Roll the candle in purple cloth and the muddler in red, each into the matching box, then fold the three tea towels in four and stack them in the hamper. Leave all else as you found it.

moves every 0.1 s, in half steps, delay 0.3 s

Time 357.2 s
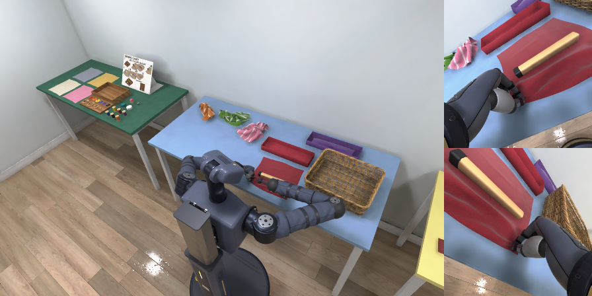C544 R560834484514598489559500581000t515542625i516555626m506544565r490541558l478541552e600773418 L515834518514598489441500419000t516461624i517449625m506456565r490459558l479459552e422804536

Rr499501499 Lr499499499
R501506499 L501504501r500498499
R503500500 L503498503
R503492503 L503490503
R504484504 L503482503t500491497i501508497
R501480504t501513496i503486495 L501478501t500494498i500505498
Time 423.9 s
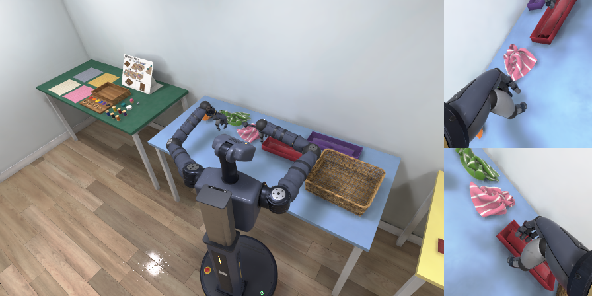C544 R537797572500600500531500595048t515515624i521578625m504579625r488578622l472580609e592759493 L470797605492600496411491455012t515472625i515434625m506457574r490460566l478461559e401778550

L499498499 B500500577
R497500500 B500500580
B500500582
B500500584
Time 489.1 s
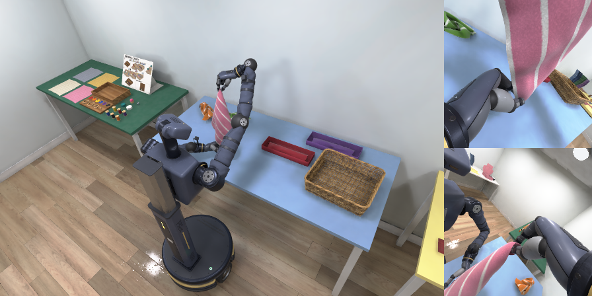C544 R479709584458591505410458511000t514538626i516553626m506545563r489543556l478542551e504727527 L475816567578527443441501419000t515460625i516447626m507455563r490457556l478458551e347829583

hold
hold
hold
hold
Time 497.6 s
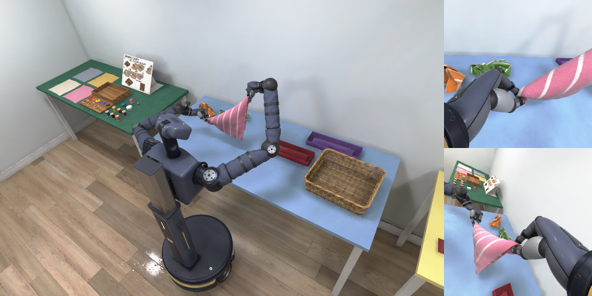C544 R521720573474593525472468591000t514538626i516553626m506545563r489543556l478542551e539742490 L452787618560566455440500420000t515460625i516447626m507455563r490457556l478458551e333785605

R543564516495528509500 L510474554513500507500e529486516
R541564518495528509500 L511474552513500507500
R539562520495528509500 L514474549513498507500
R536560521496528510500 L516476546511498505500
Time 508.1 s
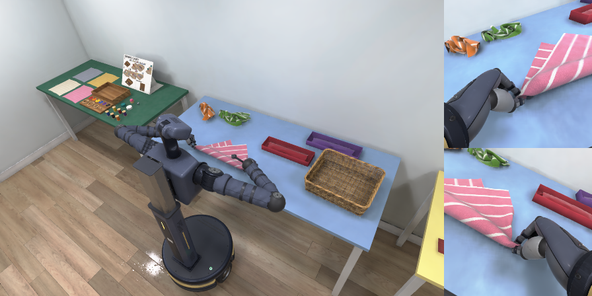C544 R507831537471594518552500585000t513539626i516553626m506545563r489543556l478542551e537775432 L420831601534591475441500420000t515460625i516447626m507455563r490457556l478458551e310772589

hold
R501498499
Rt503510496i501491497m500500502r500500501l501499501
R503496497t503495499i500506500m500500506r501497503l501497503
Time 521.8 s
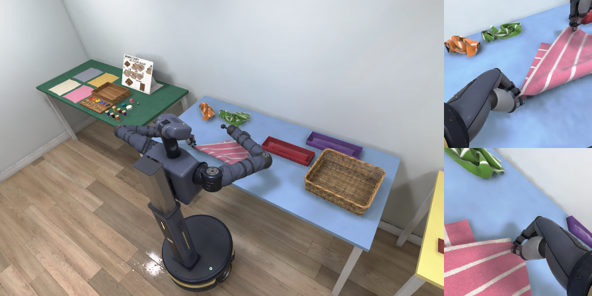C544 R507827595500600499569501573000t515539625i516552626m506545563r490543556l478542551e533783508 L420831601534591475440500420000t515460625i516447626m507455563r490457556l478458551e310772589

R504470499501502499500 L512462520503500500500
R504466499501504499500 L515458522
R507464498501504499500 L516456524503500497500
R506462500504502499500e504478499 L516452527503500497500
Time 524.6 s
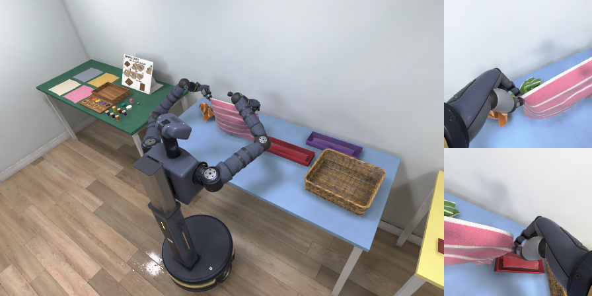C544 R528766602513599509579484559000t513539625i516552626m506545563r490543556l478542551e531752513 L458761648537592490441515421000t515460625i516447626m507455563r490457556l478458551e364771617

R512480511501502499500 L520480522503500500500
R507488507 L512488514
hold
L497500500501498499500
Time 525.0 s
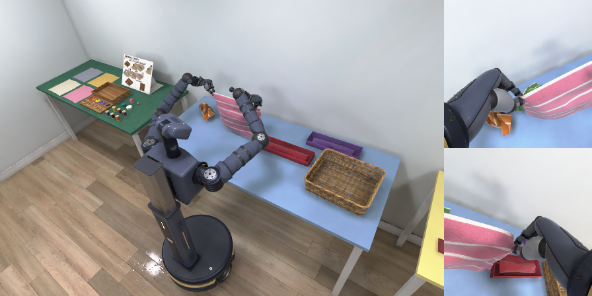C544 R532761605514599510580483557000t513539625i516552626m506545563r490543556l478542551e529749515 L463755654537592492441516421000t515460625i516447626m507455563r490457556l478458551e372766617

L499500499
hold
hold
hold
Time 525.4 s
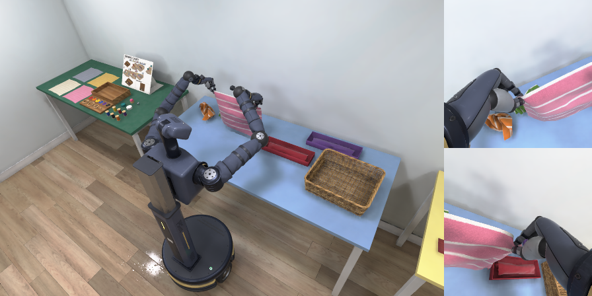C544 R533759606514598510580483557000t513539625i516552626m506545563r490543556l478542551e528749516 L465754656537593493441517421000t515460625i516447626m507455563r490457556l478458551e374765617

hold
hold
hold
hold
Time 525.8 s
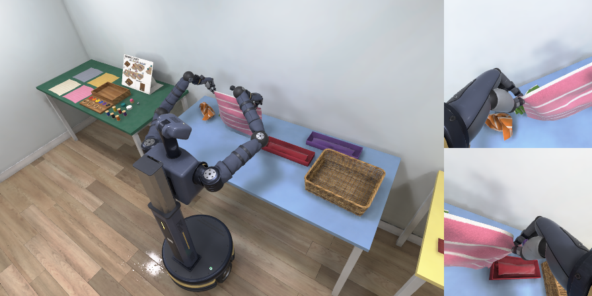C544 R533759606514598510580482557000t513539625i516552626m506545563r490543556l478542551e528749515 L465754656538592493442518421000t515460625i516447626m507455563r490457556l478458551e374765617

hold
hold
hold
hold
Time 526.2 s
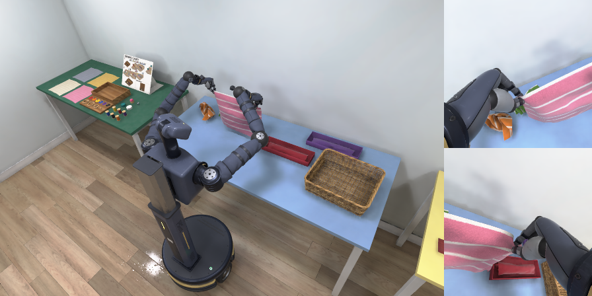C544 R533759606514598510580482557000t513539625i516552626m506545563r490543556l478542551e528749515 L465754656538592493442518421000t515460625i516447626m507455563r490457556l478458551e374765617

hold
hold
hold
hold
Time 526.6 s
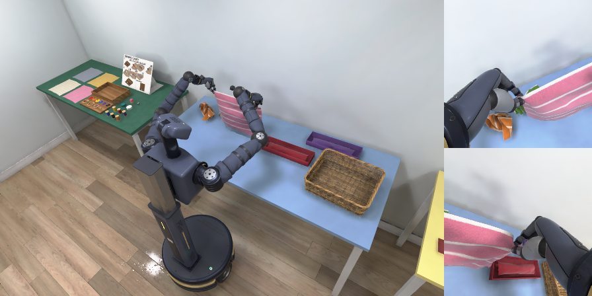C544 R533759606514598510580482557000t513539625i516552626m506545563r490543556l478542551e528749515 L465754656538592493442518421000t515460625i516447626m507455563r490457556l478458551e374765617

hold
hold
hold
hold
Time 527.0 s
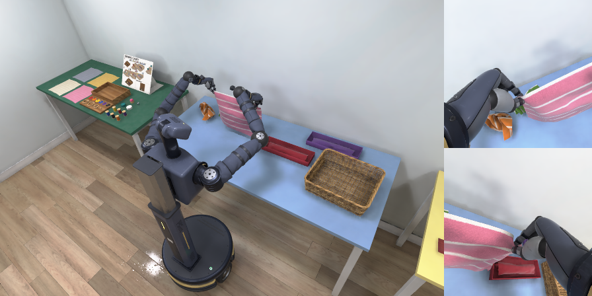C544 R533759606514598510580482557000t513539625i516552626m506545563r490543556l478542551e528749515 L465754656538592493442518421000t515460625i516447626m507455563r490457556l478458551e374765617

hold
hold
hold
hold
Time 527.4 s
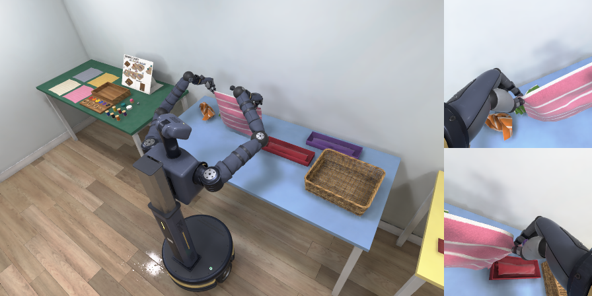C544 R533759606514598510580482557000t513539625i516552626m506545563r490543556l478542551e528749515 L465754656538592493442518421000t515460625i516447626m507455563r490457556l478458551e374765617

hold
hold
hold
hold
hold
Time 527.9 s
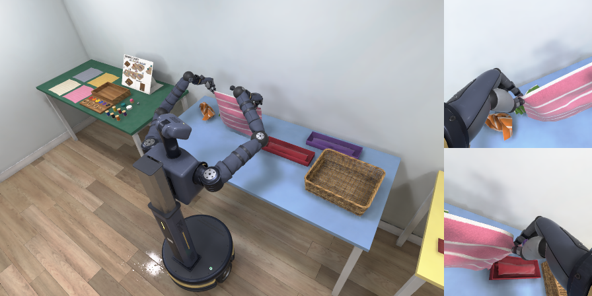C544 R533759606514598510580482557000t513539625i516552626m506545563r490543556l478542551e528749515 L465754656538592493442518421000t515460625i516447626m507455563r490457556l478458551e374765617

hold
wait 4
R499512499 L499512499
R499526499 L499526499
R497536497 L497536497e480516500
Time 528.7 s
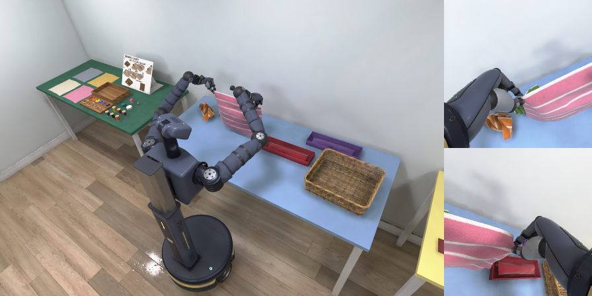C544 R533759606514598510580482557000t513539625i516552626m506545563r490543556l478542551e528749515 L465754656538592493442518421000t515460625i516447626m507455563r490457556l478458551e374765617

R497540494 L496538496500502500500
R494540492e512518487 L494540492
R491540489e512516487 L493538487
R488542483e512518487 L487540485499500501500
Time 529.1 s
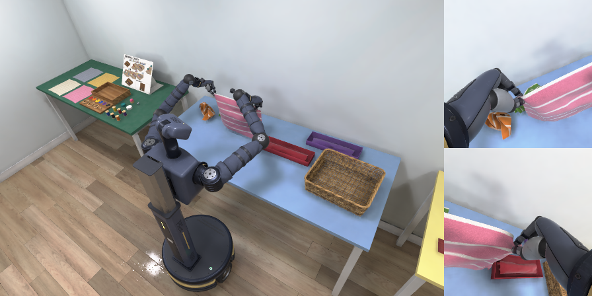C544 R532765605514598510580482557000t513539625i516552626m506545563r490543556l478542551e529751515 L464760655537592493442518421000t515460625i516447626m507455563r490457556l478458551e372767617

R484542479 L485540480
R481542474 L481542474
R477540467 L477540467
R472538460 L471540461
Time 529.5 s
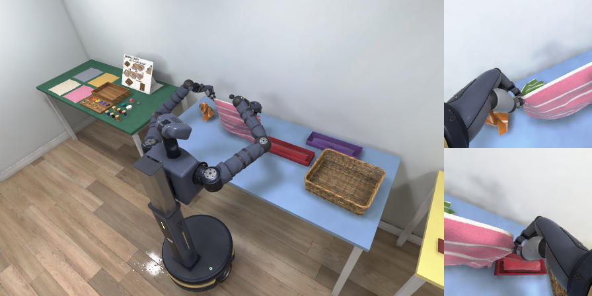C544 R530774602515598510580482557000t513539625i516552626m506545563r490543556l478542551e532756512 L462768653537593492441517421000t515460625i516447626m507455563r490457556l478458551e367772617

R468538458 L468538458
R469536457499500501500 L468536458
R468534458497500503500 L469534457499500501500
R469530457497500503500 L468530455497500503500
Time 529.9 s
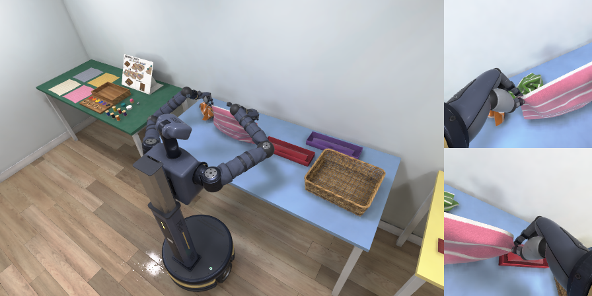C544 R525783595515598511580482557000t513539625i516552626m506545563r490543556l478542551e535761508 L457777645537593493441517421000t515460625i516447626m507455563r490457556l478458551e358778615

R468528455497500503500e510508481 L467526454496500501500
R468524453496500504500 L467524454496500501500
R465522453496500504500e508498483 L465524453496502504500
R467526454496500504500e509480479 L467526454496502504500
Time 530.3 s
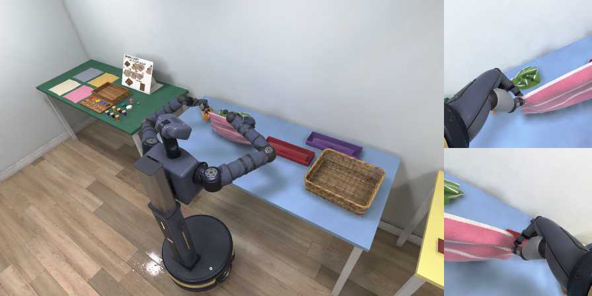C544 R518790586513599510580483557000t513539625i516552626m506545563r490543556l478542551e537766504 L450784636536593492441516421000t515460625i516447626m507455563r490457556l478458551e348781612

R468526455e508470480 L468526455496500501500
R469526457497500503500e505474483 L469528457496500501500
R469528460499500504500e504476484 L471526461
R472530462497500503500e504492490 L474528464497500503500
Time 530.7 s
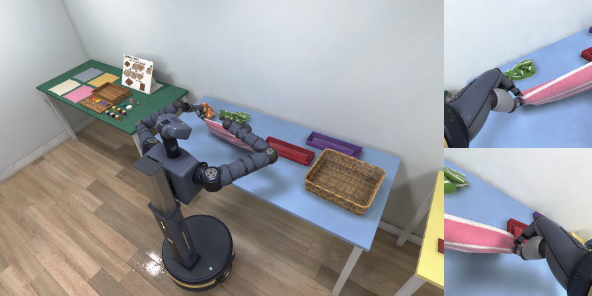C544 R511796576511599508581487557000t513539625i516552626m506545563r490543556l478542551e539764499 L443790626534593489441513421000t515460625i516447626m507455563r490457556l478458551e339782609

R475528465497500503500e501490493 L474528464
R477528467e501486493 L475528465e466488478
R478526468499500501500e501494496 L478526468499502501500e467486479
R480524472497500503500e499502501 L480524472
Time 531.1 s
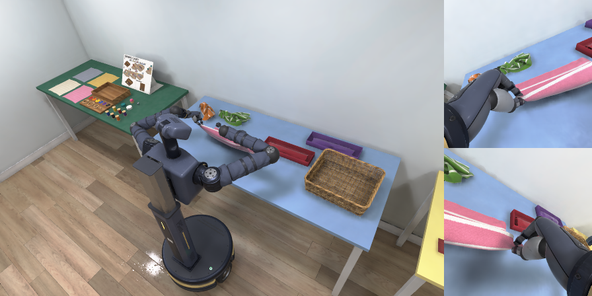C544 R504802567509599507581489558000t513539625i516552626m506545563r490543556l478542551e540760496 L436796618533593488441511420000t515460625i516447626m507455563r490457556l478458551e330781604

R481524474e499498501 L481526474496500501500
R484522476e500490500 L483524478
R487518482e497490503 L487518482
R491510489 L491510489
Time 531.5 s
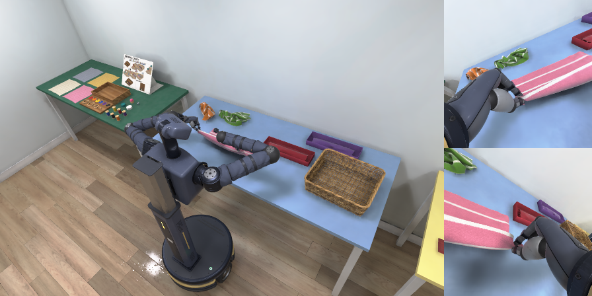C544 R499807561507600506581491558000t513539625i516552626m506545563r490543556l478542551e540759495 L432801611533594487440510420000t515460625i516447626m507455563r490457556l478458551e323779600

R496504496499500501500
R500500500
hold
hold
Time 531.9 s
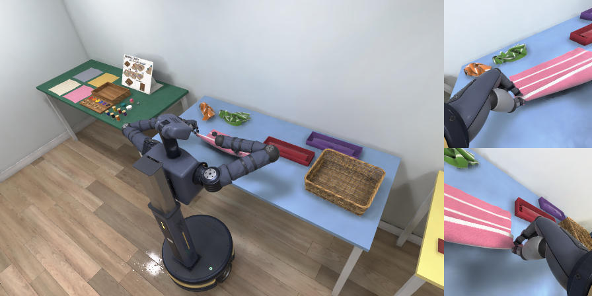C544 R497810557507600505581491558000t513539625i516552626m506545563r490543556l478542551e540758496 L429805608532594486440509420000t515460625i516447626m507455563r490457556l478458551e319777597

hold
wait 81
R506500508 L506500508499498504500
R513500515499502501500 L513500518499496507500
R517502522496504504500 L517502525499496510500
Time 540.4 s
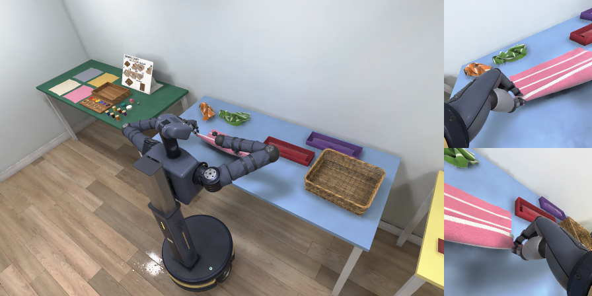C544 R497810557507600505581492558000t513539625i516552626m506545563r490543556l478542551e540758496 L429805608532594486440508420000t515460625i516447626m507455563r490457556l478458551e319777597

R520502525497506506500 L518502528497496511500
R519504526497506506500 L519502529496494513500
R519504526497506506500 L520504531495492514500
R520506528497504506500 L522506532495494514500
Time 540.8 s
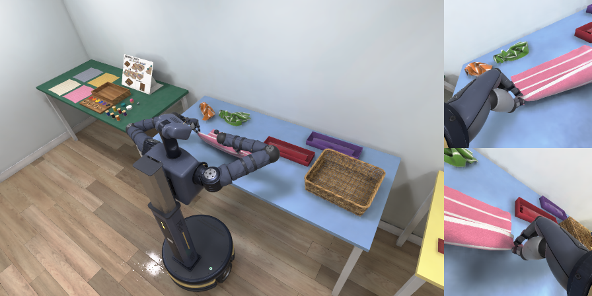C544 R500811561505600503583494556000t513539625i516552626m506545563r490543556l478542551e540758496 L432805612527595485442504419000t515460625i516447626m507455563r490457556l478458551e324780600

R522508529497504506500 L522508532495494514500
R523512528496506504500 L522512532495494514500
R522516526496506504500 L522516532495494514500t501487496
R520522528499506504500e497504509 L522524532493494516500
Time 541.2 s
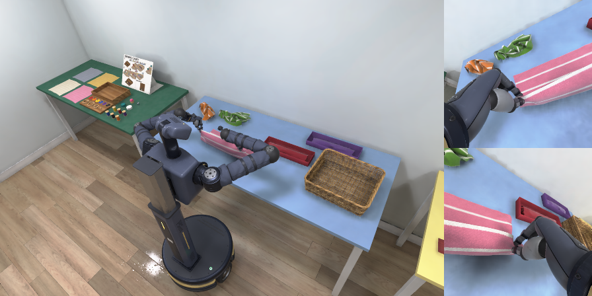C544 R504812567500600501585499553000t513539625i516552626m506545563r490543556l478542551e540759496 L436806618518597482446495416000t515460625i516447626m507455563r490457556l478458551e335784606

R519526526499506504500 L522530532492494514500
R519528526499506504500 L522532532492496514500
R520530525497506506500 L523534531492496514500
R520528525497506506500 L523534531493494516500
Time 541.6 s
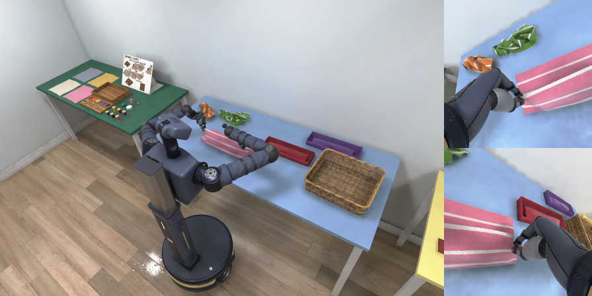C544 R508816573497600498587503549000t513539625i516552626m506545563r490543556l478542551e539761498 L440811625508597478451485414000t515459625i516447626m507455563r490457556l478458551e346786611

R520526525499504504500 L523534531492494514500
R519524526499504504500 L522530532493496513500
R517520525499506504500 L522528532492496511500
R516518524499506504500 L520526531492496511500
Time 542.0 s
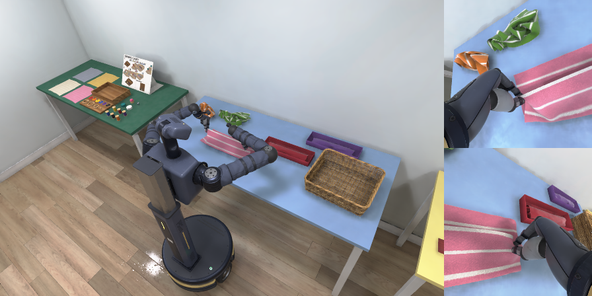C544 R513822578493600496589508545000t513539625i516552626m506545563r490543556l478542551e539764501 L445818632498596472456474414000t515459625i516447626m507455563r490457556l478458551e356788613

R517518522499506504500 L519526529490496510500
R516518521499506504500 L520524528492498509500
R513516518499504504500 L519522526493498510500
R512514517499504504500 L516522524495498509500
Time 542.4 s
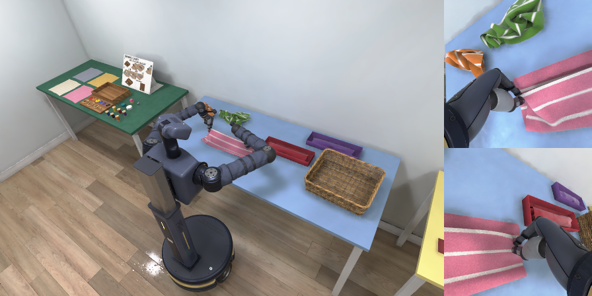C544 R516827584489599495590512542000t513539625i516552626m506545563r490543556l478542551e537767504 L449824638490593465461464415000t515459625i516447626m507455563r490457556l478458551e367789614

R513512515499504504500 L513520521493496507500
R512510514499504501500 L513516518494498506500
R507508513499504501500 L513512515497498506500
R504506507 L507508510
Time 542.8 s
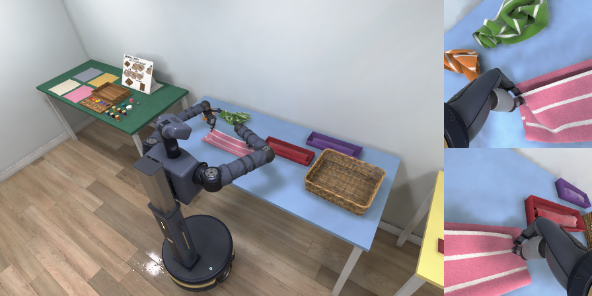C544 R519830588485599494591516538000t513539625i516552626m506545563r490543556l478542551e536769506 L453829644485590459465456417000t515459625i516446626m507455563r490457556l478458551e376789614

hold
L499500499500500500500
hold
hold
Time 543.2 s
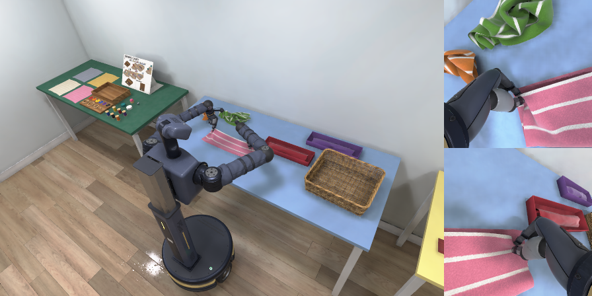C544 R521832590484598493592517536000t513539625i516552626m506545563r490543556l478542551e535771508 L455831646483588457468453418000t515459625i516446626m507455563r490457556l478458551e382788614

hold
hold
R500498500
hold
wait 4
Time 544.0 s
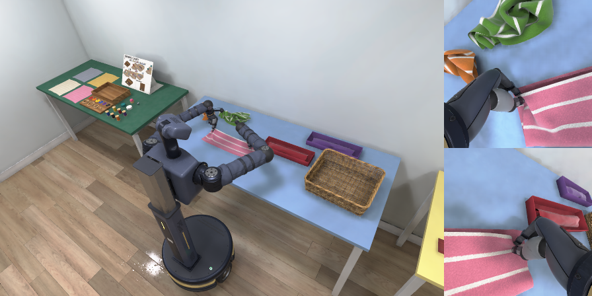C544 R521832590484599494592517536000t513539625i516552626m506545563r490543556l478542551e535771508 L455831646483588457468453418000t515459625i516446626m507455563r490457556l478458551e382788614

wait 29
R500500500501502499500 L501500501503502508500
R501502501503504494500e497490506 L503500503506502517500
R503504503503506491500 L507500504509502522500
R501502504503508491500 L506502503512502525500
R500502503503508491500 L504502504513502529500
R500502503503508491500 L504502504513500529500e549478492
